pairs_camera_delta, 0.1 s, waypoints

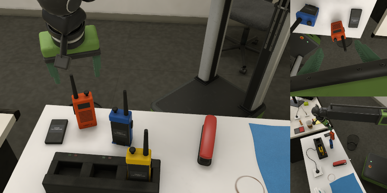R -165 -55 673, -11 44 89, -96 19 -21, 84. Camera 1453, 1 -73 -68

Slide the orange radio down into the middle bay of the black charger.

position x=+0 y=+33 z=+32 rotation rx=-0.1 ry=-0.4 rz=-0.5
